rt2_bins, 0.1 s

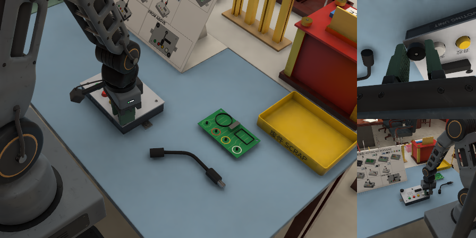R 353 82 59, 0 0 -100, 15 99 0, 27. Base. Camera 10 -482 787, 45 48 -75, 76 -65 4

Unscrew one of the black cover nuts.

0 128 128 128 128 128 128 142 128 128 128
